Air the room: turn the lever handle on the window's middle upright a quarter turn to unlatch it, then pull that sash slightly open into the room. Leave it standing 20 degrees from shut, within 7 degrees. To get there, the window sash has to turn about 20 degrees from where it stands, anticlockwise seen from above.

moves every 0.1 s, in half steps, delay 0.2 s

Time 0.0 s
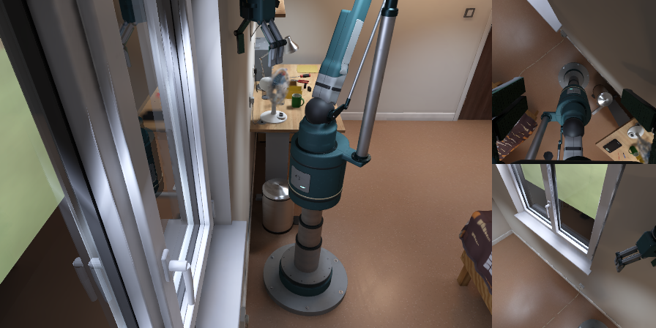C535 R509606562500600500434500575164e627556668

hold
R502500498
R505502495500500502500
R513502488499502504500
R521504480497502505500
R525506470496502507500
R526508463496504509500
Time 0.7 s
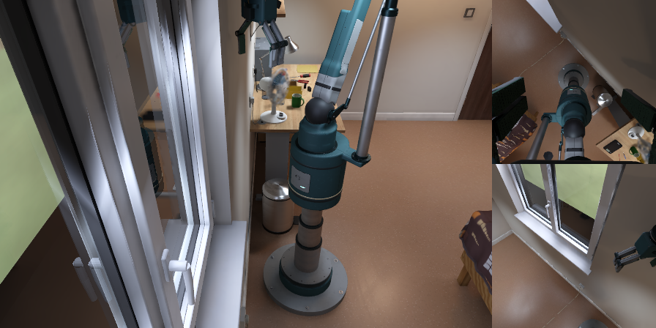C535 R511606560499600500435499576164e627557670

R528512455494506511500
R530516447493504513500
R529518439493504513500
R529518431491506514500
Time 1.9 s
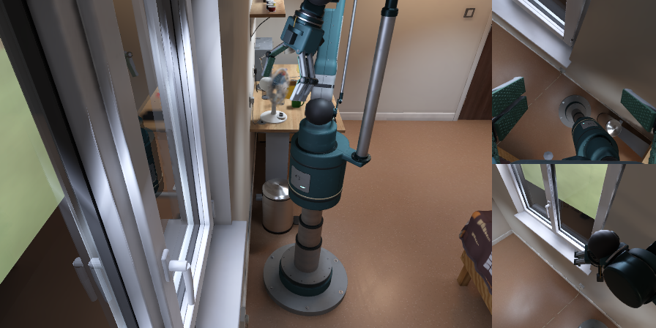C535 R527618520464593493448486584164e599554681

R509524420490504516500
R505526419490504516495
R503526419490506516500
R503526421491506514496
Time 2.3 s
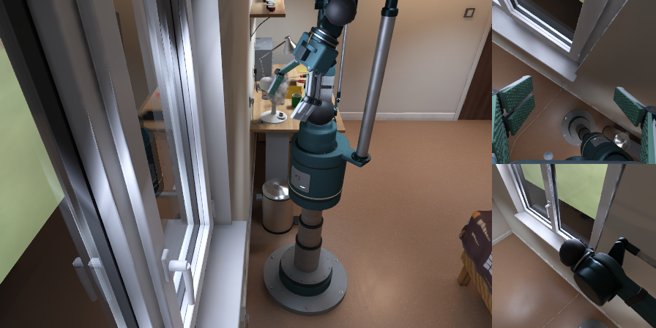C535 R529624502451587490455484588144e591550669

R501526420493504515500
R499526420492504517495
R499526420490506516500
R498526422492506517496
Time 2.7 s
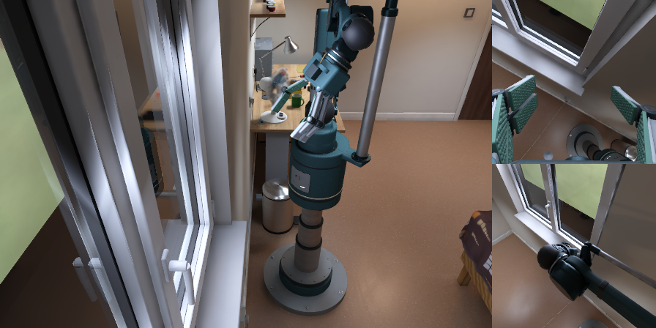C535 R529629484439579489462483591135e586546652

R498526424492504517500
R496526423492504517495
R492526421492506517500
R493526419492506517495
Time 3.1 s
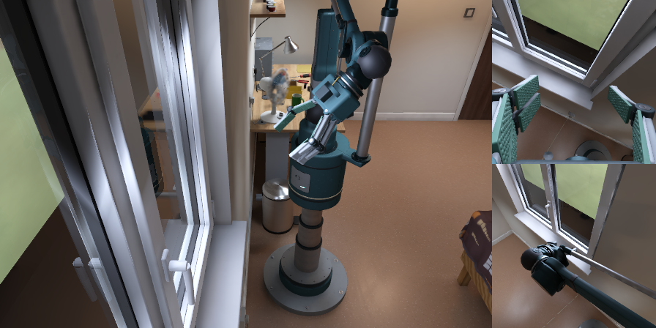C535 R529635466428569489469483594126e585545631

R492526423492506517500
R492526423492506517496
R490526420494504517500
R488524424494504517495
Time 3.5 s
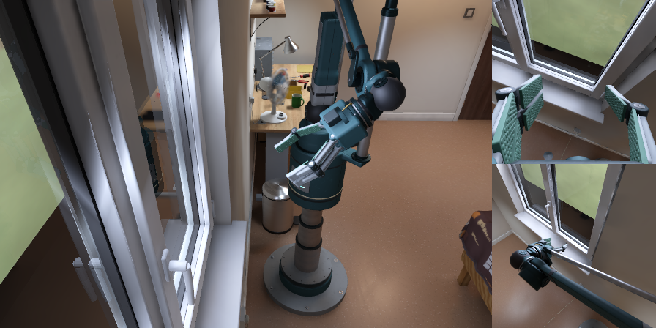C535 R527641449419558490477484596116e585546608

R487524426492506517500
R486526421492506517496
R484524421494506517500
R481524424494506517495
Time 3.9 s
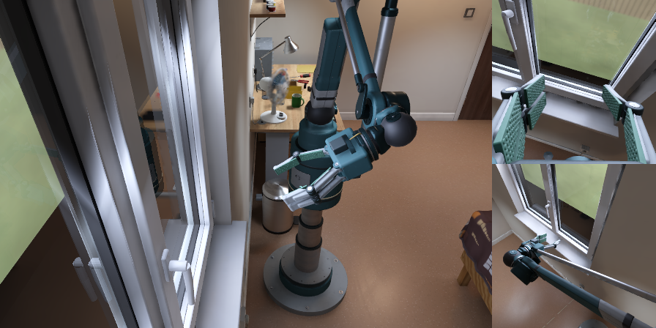C535 R524647431411546492484486598107e586552585

R482524422494504517500
R480522422492504519495
R477522424492504519500
R477524426494504517496
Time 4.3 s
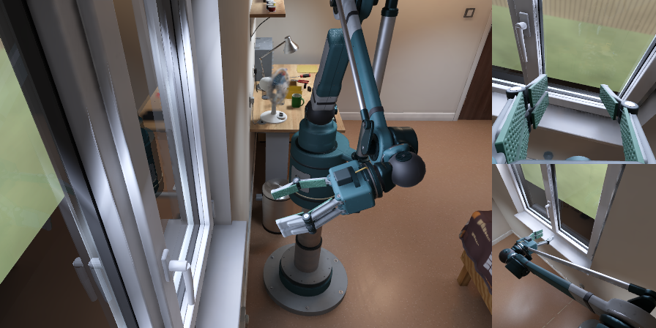C535 R520652414406533496492488599098e587561561

R475522427494506517500
R474520429494506517495
R471518433494504517500
R470516440494502517495
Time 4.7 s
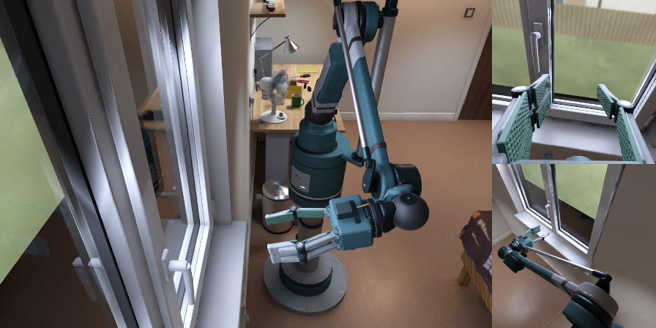C535 R514658397402520500499493600089e586575540

R470516447495502515500
R473514453495502513496
R475510462496502511500
R478506469498500510495
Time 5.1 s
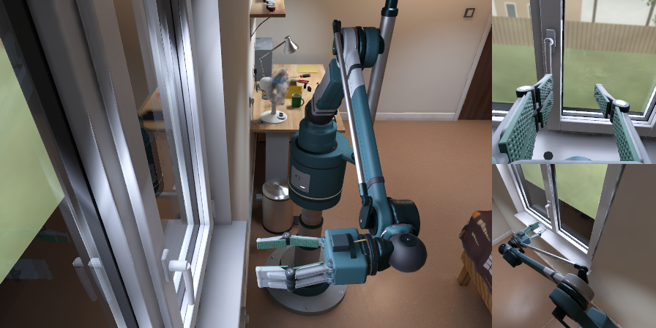C535 R508662383400508504504497600079e584589524

R484504478499500506500
R490502488
R495500493500498502500
hold
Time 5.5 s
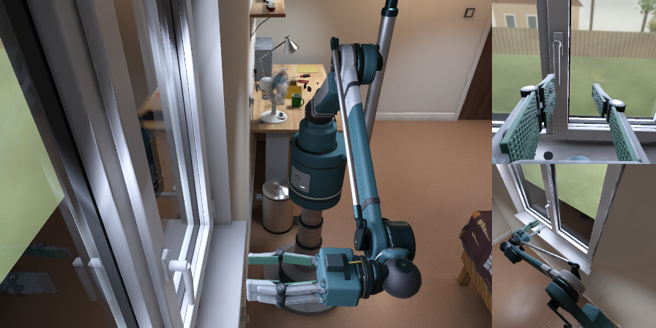C535 R503663376400501507507499600070e582598516

R500500500
hold
hold
R497500497
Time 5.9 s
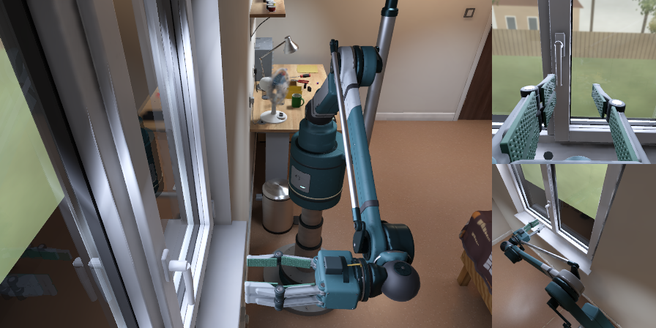C535 R502663375400500506506500600070e582598516

R493498494
R488498487
R481496482
R472496476
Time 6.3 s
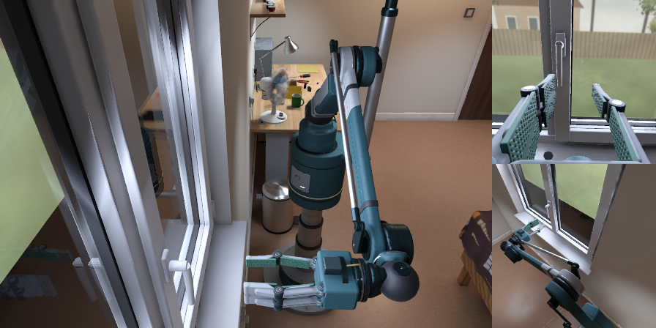C535 R501663374400500506506500600070e581599515

R467494474
R462494476
R457494483
R452496488
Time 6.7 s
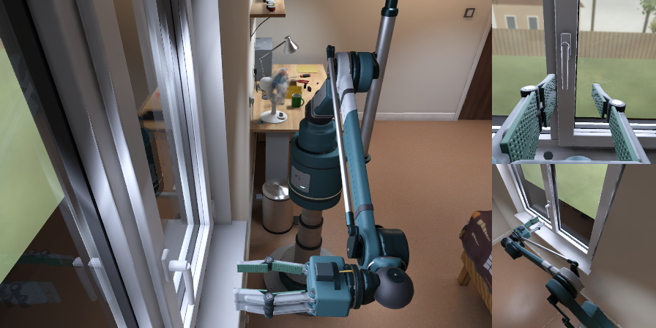C535 R496662369400501507507500600070e579603512

R451496490500498502496
R450498493
R449500497500498500490
R449498499
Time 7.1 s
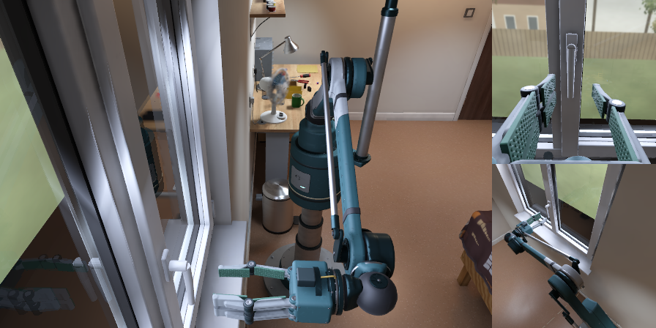C535 R485661366400500507507500600070e574606510

R453498500500498500494
R457500501
R465500501500498500495
R475500501
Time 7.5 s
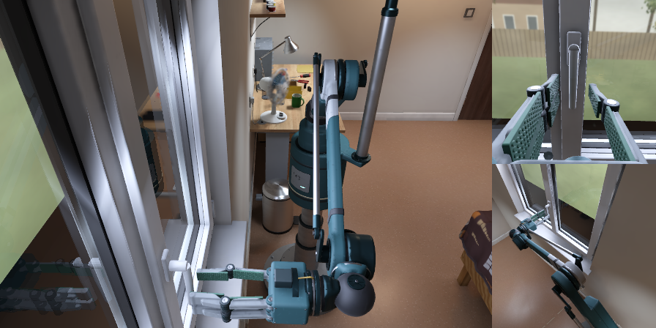C535 R474661366400500507507500600055e569607510

R482500500
R490500500
hold
hold
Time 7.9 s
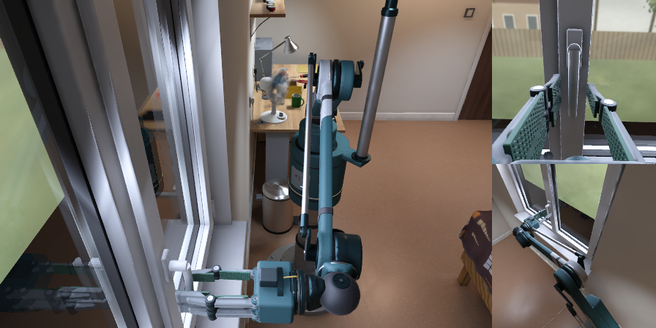C535 R468661366400500506506500600050e566607510

R500500500
R500500500500500500490
R498500500
R494500499500500500480
R492500500
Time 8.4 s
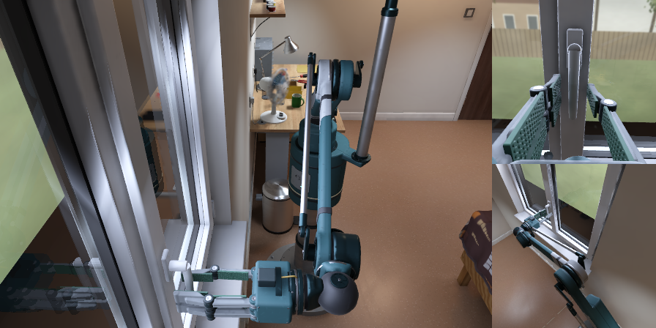C535 R467661366400500506506500600050e566607510

R494500501
R496500499
R498500500500500500470
hold
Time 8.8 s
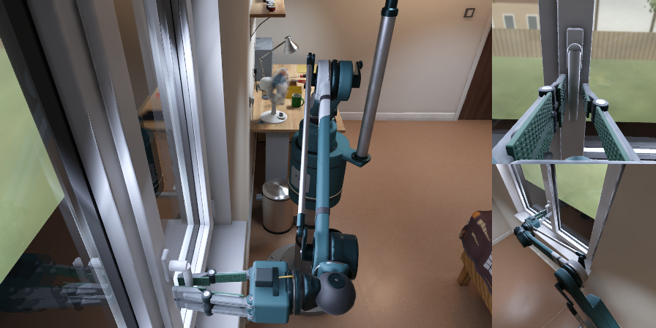C535 R466661366400500506506500600030e565607510

hold
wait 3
R501500504504500501500
R501498506508500500500
R500498510514500501500
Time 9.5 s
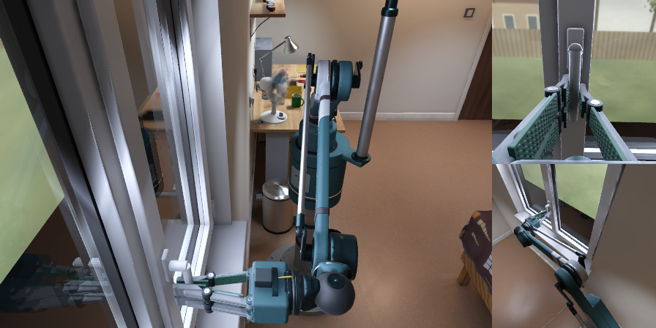C535 R466661366400500506506500600015e565607510

R499498512518500500500
R501498516521502498500
R498498520521502498500
R498498518516502499500
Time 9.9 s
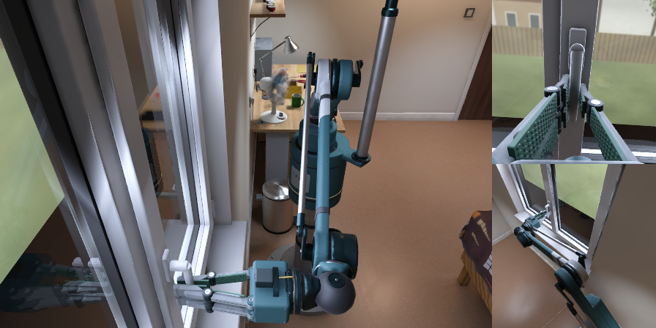C535 R466661366400500505505495600017e565606511

hold
hold
R499498514512500501500
hold
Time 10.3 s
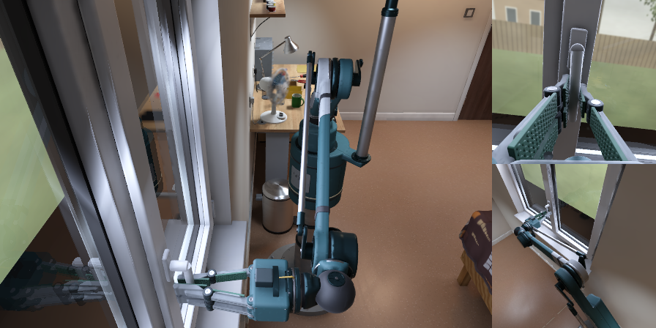C535 R466661367400500506506490599017e566606511

R499498516513502499500
R499498516515502499500
hold
hold
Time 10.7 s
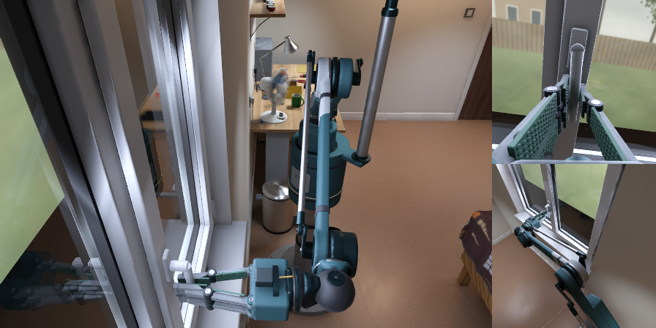C535 R466661367400500506505487599017e566605512

hold
R499498514510502500500
R499498516515502499500
R500496520521500498500
R499496524525500499500
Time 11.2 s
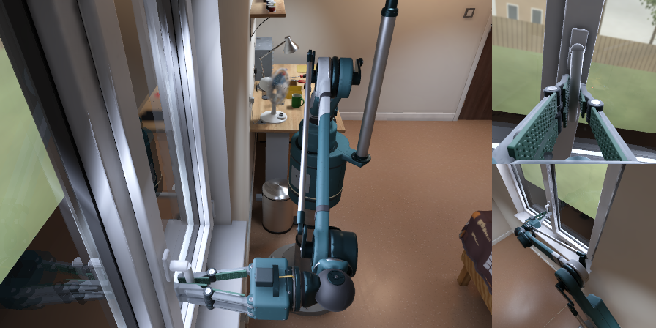C535 R466661367400500505505486599017e566605512

R498494526529502498500
R498492526533502499500
R498492526535502499500
R500490529535502499500
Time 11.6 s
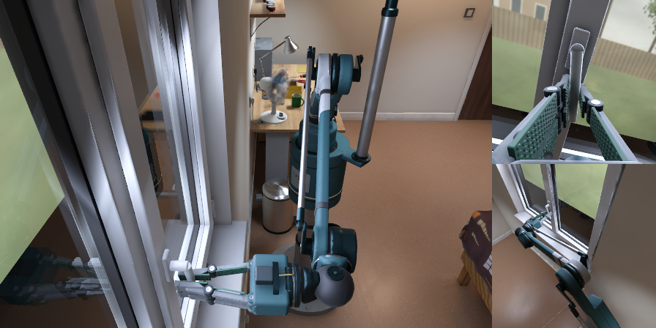C535 R466660370400500505505474596017e566603514

R500488529535502499500
R498486526537502500500
R498486526537502500500
R498484526535502499500
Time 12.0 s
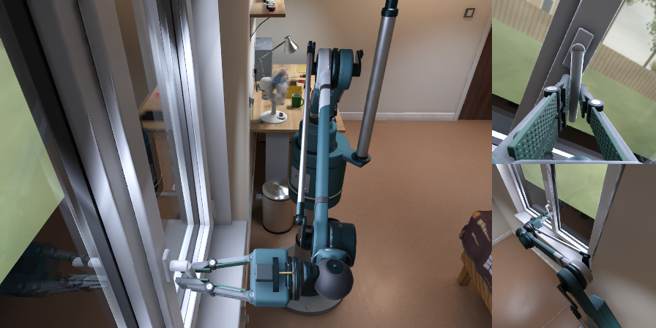C535 R466659373400500505504454589017e566599516

R498482526535502499500
R498480526537502500500
R499480524537502500500
R499478522535502499500
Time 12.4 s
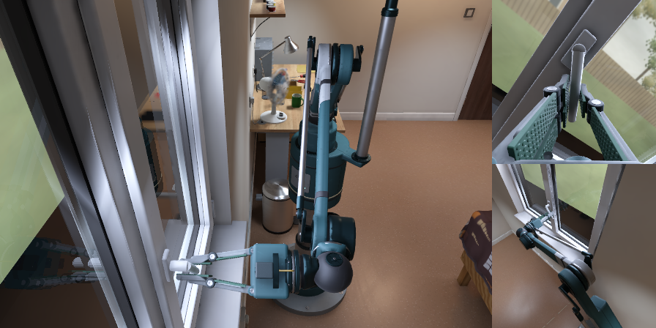C535 R467657376400501505503437577018e566596519

R499476522535502499500
R499474522535502499500
R500474520535502501500
R498474518535500501500
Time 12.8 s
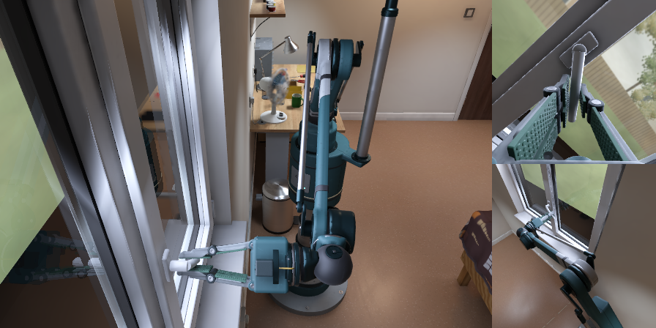C535 R467655379400501505502422562018e567594521

R499472516535500499500
R499470516537500500500
R501470515536500502500
R501470513535500501500
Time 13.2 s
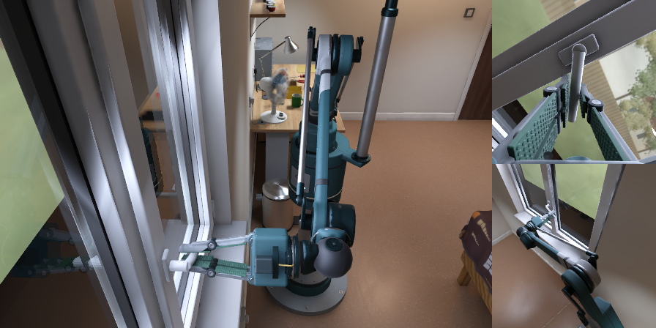C535 R467652381400502506501411545018e567591523

R500462510535500501500
R500462508535500501500
R501468504535500501500
R502470502533500501500
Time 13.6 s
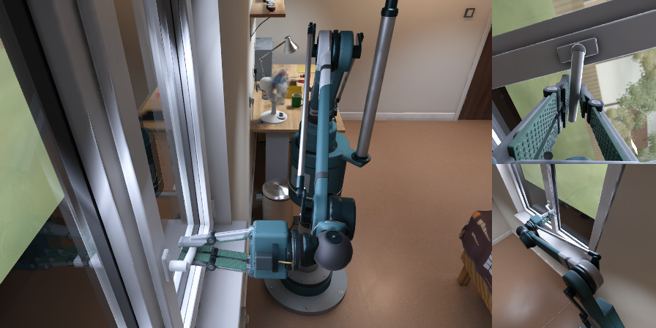C535 R467648383400501506500403525017e567589526

R502472502529500500500
R502474500526500502500
R502478500520500502500
R500482500516498501500
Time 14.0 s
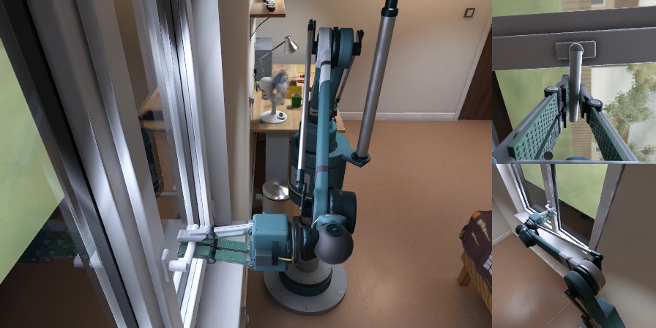C535 R467644384400501506499400506016e567587527

hold
hold
hold
R502488498
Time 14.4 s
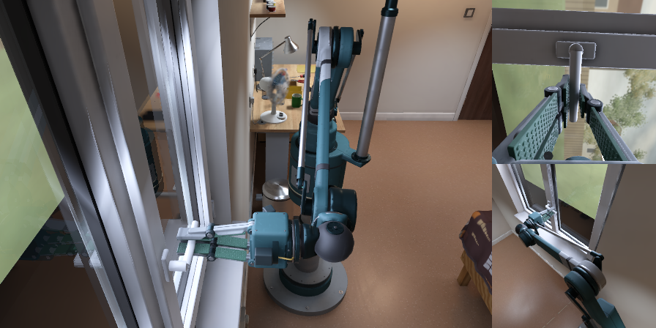C535 R467643384400501506499400499016e567587527

R504488499506498501500
R508488500
R514488501504496501500
R518488500504494501500
R520490500504494501500
R522490501504494501500
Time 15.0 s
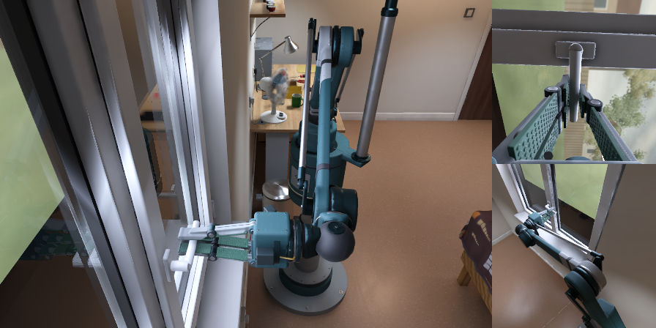C535 R468643384400501505499400499015e568586528

R524490501504494501500
R528490502502492500500
R528492502502492500500
R530492502502492500500
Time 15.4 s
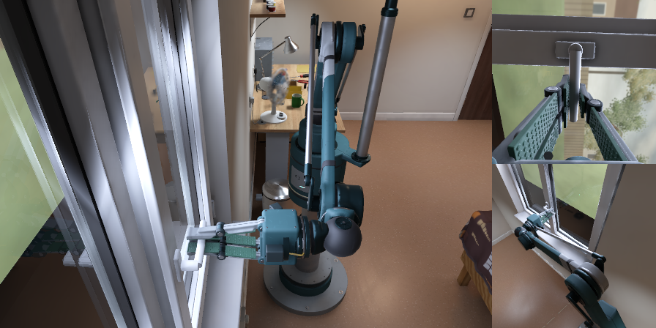C535 R472643384400500501500400499015e570584531

R532494503502492500500
R532494503502492500500
R532494503502492500500
R532494505502494500500
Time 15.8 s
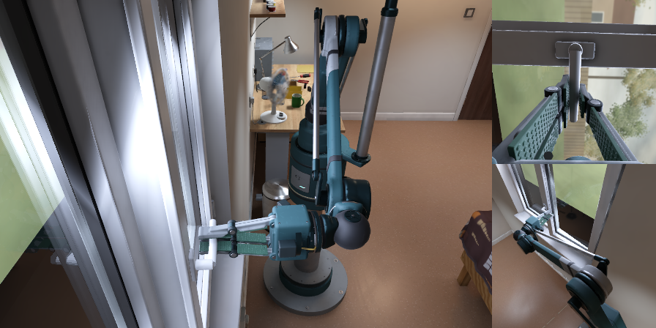C535 R479643385400500495500400500015e573580534

R532494505502492500500
R531494507502492500500
R531494507502494500500
R533494507502494500500
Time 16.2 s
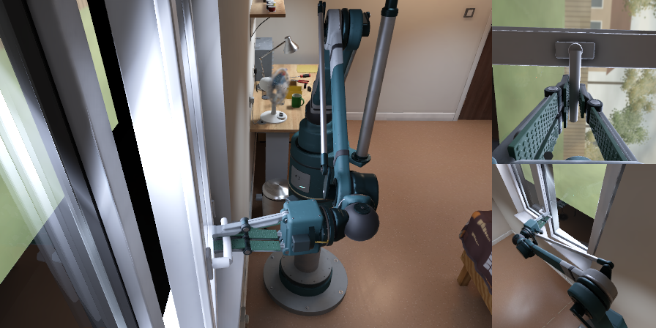C535 R486643386401500488500400500015e575576539

R533494507502494500500
R529496506502494500500
R529496508502494500500
R529496508502494500500
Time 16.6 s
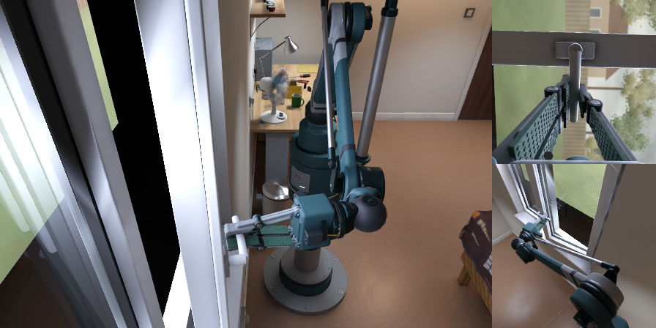C535 R492643387402500482500400500015e578573543

R529496508502494500500
R525496507502496500500
R523496507502496500500
R519496506502496500500
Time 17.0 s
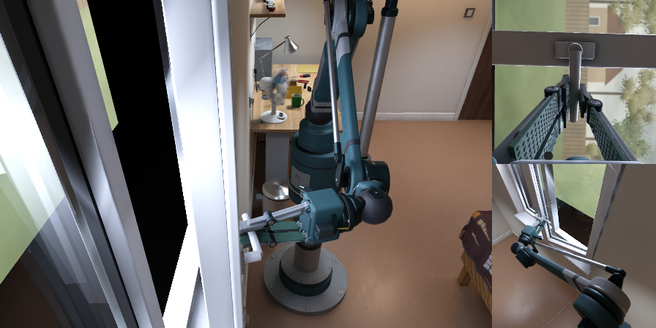C535 R499643389403500476500400500015e580570548

R517496506
R515496505502498500500
R513496505502498500500
R510496502
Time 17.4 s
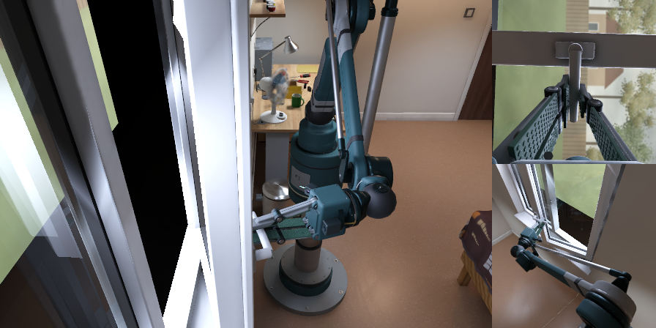C535 R503643390404500472500400500015e581568551

hold
R502496500
hold
hold
R502500500502500500540
